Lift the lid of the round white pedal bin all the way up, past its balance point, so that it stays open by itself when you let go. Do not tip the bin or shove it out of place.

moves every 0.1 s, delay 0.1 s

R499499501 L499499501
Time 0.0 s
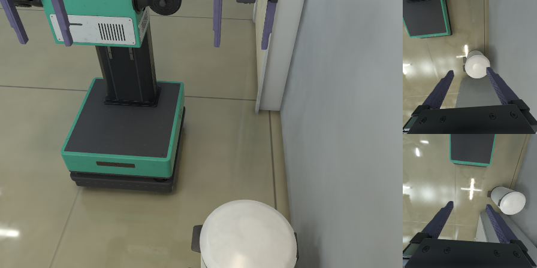C548 R422601403500600500600500492080e368574437 L518600400500600500600500492080e523571467

L500503499498500499500
L502509496496501497500e501500507
L503520492493502495500e506505512
L503532489488502493500e516517515
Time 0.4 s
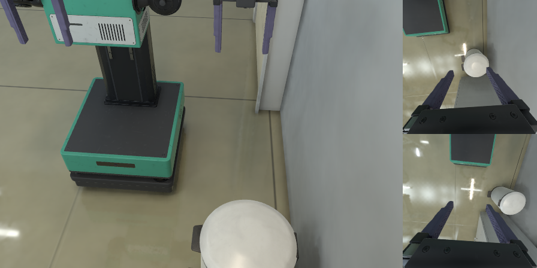C548 R422601403500600500600500492080e368574437 L519603398503600496600497491080e523571469

R500500501 L503542485486503492500
L500547483485505492500
L497549482485507492500
L494549483486508493500e514531509
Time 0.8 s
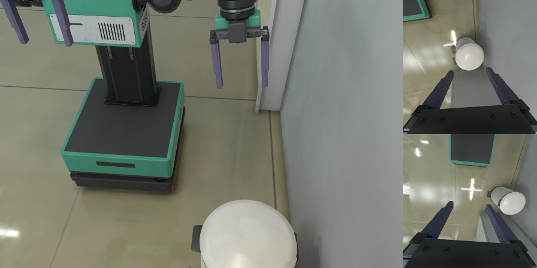C548 R423601403500600500600500492080e368574437 L520625390514595473597481486080e533587476

L492548483488509495500e506516509
L491548482490509496500
L491548483491510497500
L489548484492511497500
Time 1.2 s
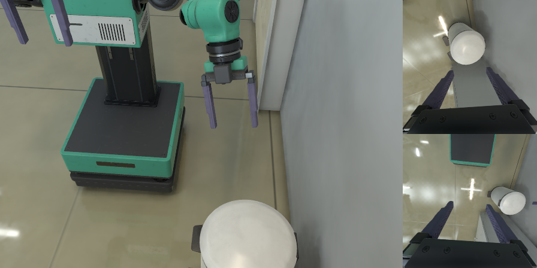C548 R422601403500600500600500492080e368574437 L516644383515590458594473478080e535591478

L487547484493512497500
L485549484494512496500
L484549485495512496500
L483548486495513495500
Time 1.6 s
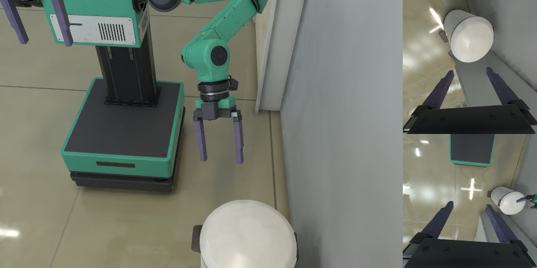C548 R423601403500600500600500492080e368574437 L510665376511585448587467464080e537598473

R499499501 L483547487495513493500
L484547488494512490500
L484545488494511488500
L484543489493509486500
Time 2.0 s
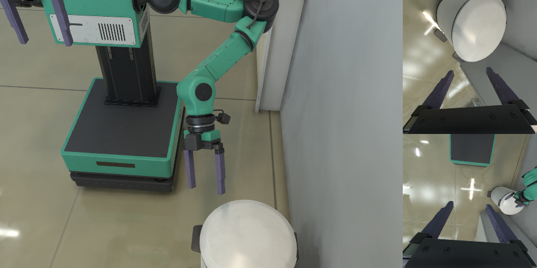C548 R423601403500600500600500492080e368574437 L500688369509579439572453450080e535624466

L485538490492508485500
L489532492491506484500
L492527493490504483500
L493523494489503483500
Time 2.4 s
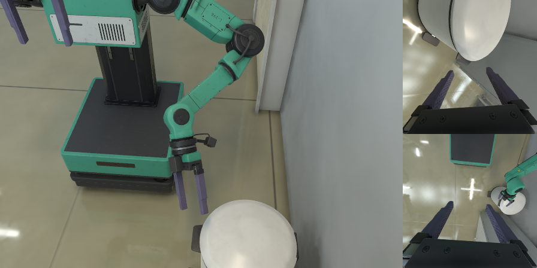C548 R423601403500600500600500492080e368574437 L494700365517569430556435449080e529640464

L494519495490503485500
L497515497491502488500
L498511498493501491500
L498507499495500493500
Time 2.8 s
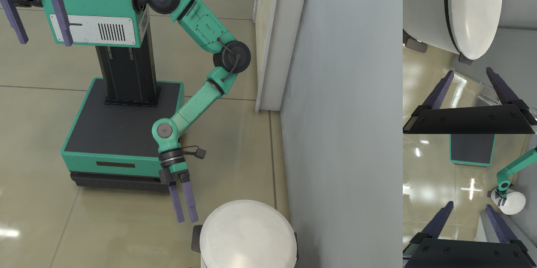C548 R423601403500600500600500492080e368574437 L491708363526554420540419458080e521652463

L499503499497500496500
hold
hold
hold
hold
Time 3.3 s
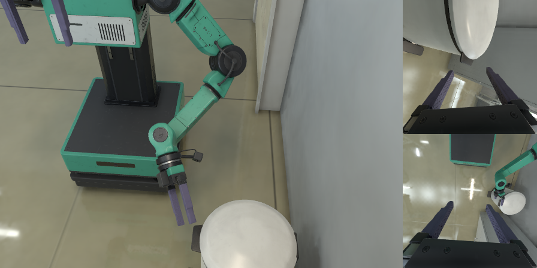C548 R423601403500600500600500492080e368574437 L490709363528550418536415461080e518654463

hold
L500498501
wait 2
L501500500
L503501497
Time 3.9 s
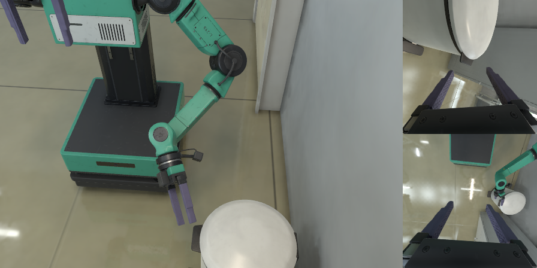C548 R423601403500600500600500492080e368574437 L490709363528550418536415461080e518654463

L505502492500500499500
L509505486
L513508482
L514507483
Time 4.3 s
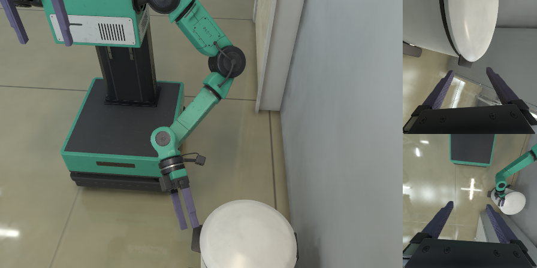C548 R423601403500600500600500492080e368574437 L493712358529550418535415461080e516655461

L513505486
L509500490
L506496494
L503489498500499501500
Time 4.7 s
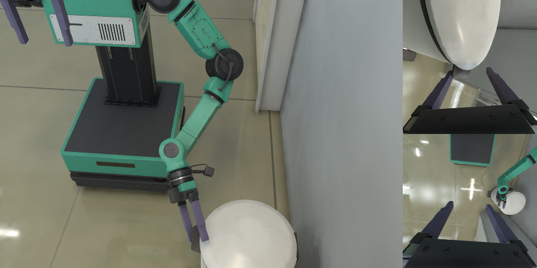C548 R423601403500600500600500492080e368574437 L498713352529550418535415461080e516655459

L501482499500498502496e507492498
L502472499500496504500e510489497
L505464499500493505488
L511458500500491508500
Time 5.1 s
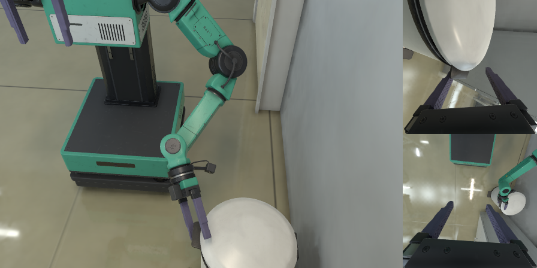C548 R423601403500600500600500492080e368574437 L499705352530552420541417462066e520651458

L517454500500489510488
L521453500500489510500
L525453501500489509489
L529453503500489509500
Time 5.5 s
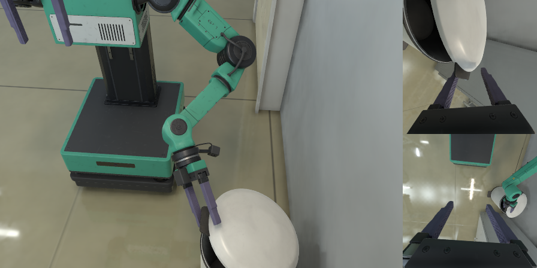C548 R423601403500600500600500492080e368574437 L507686352534556424558424469044e526643459

L532454503500489510487
L534458502500488510500
L536461501500488510500e511475501
L541466501500489510500e510474503
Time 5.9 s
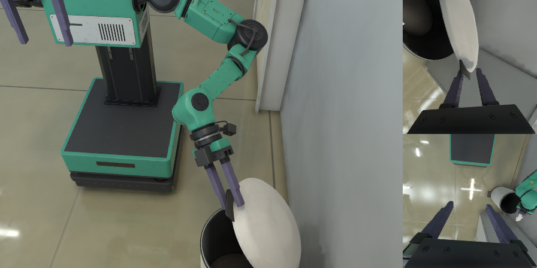C548 R423601403500600500600500492080e368574437 L519670352537561430571433479030e531635460

L545471501500489510500e508477504
L548476500500489509500e505483502
L550479499501489509500e503489499
L548485499501490509500e500496495
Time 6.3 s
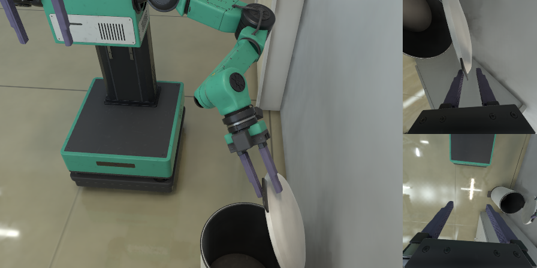C548 R422601403500600500600500491080e368574437 L541656352538567437584446493030e535623461

L544490498500490508500
L538495498499491507500
L532498499500493506500
L525499499500495504500
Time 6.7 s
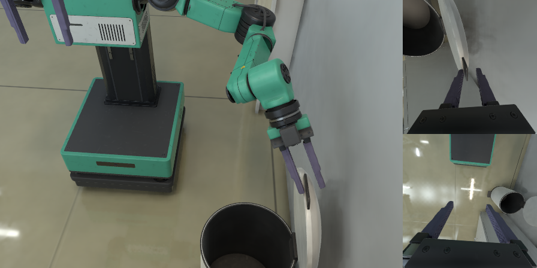C548 R423601403500600500600500492080e368574437 L559653351537572442590457505030e533625458

L519499499500496503500
L514499500500497502500
L509499500500498501500
L504499500
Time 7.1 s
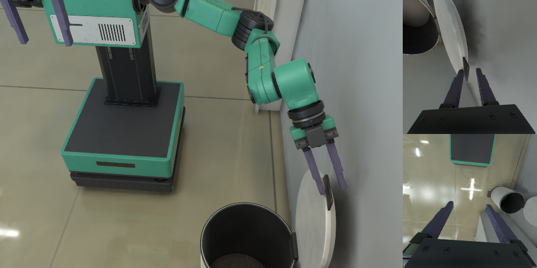C548 R423601403500600500600500492080e368574437 L566653351537575444592462509030e532626455

hold
hold
hold
hold
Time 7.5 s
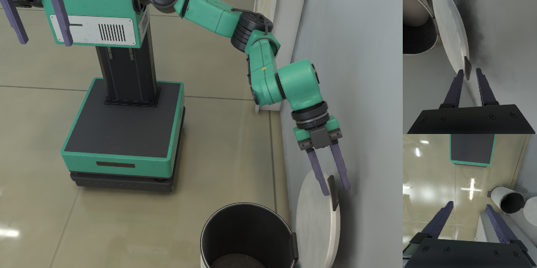C548 R423601403500600500600500492080e368574437 L568653350537575445592462510030e532626454

L499498501
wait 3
L498491502
L497482503
L492468503
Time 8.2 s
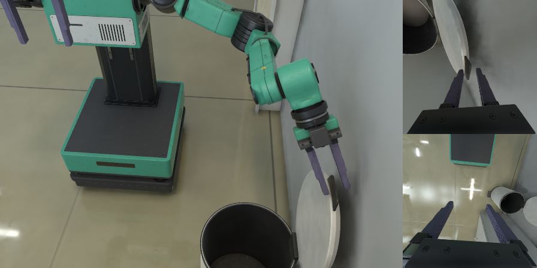C548 R423601403500600500600500492080e368574437 L567652350537575445592462510030e532626454

L485458502500499500537
L475459501
L469466501500500500540
L472478501500500500515
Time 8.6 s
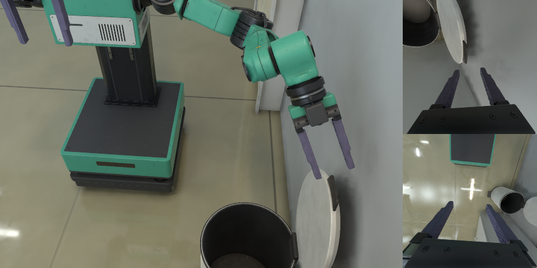C548 R422601403500600500600500492080e368574437 L559635351537574445592462510075e530623450

L480488502
L489495501
hold
hold
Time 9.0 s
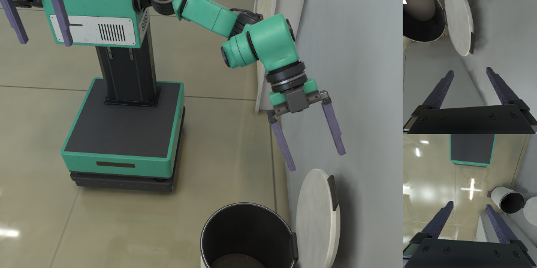C548 R423601403500600500600500492080e368574437 L552630351538575445592461510080e529623448

hold
L499498501
hold
hold
hold
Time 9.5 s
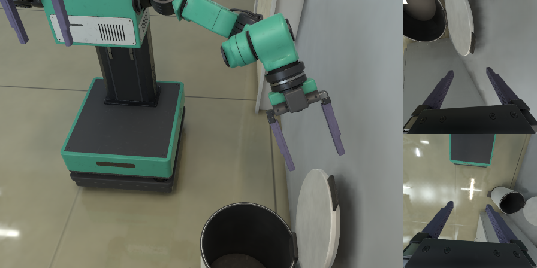C548 R423601403500600500600500492080e368574437 L552630351537575445592462510080e529623448

hold
hold
hold
hold
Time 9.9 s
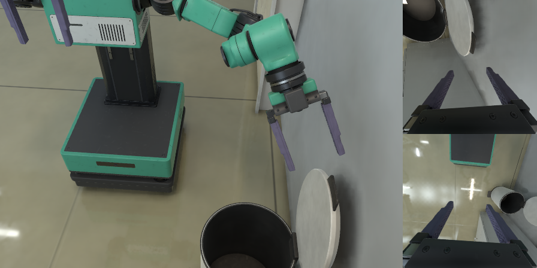C548 R423601403500600500600500492080e368574437 L552630351537575445592462510080e529623448

hold
hold
hold
hold
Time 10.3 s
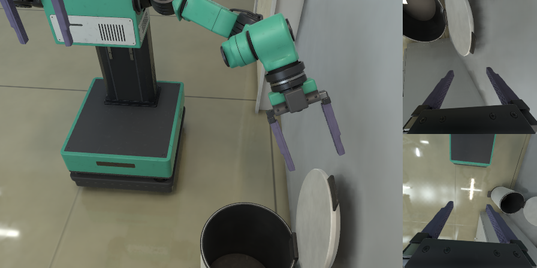C548 R423601403500600500600500492080e368574437 L552630351537575445592462510080e529623448

done
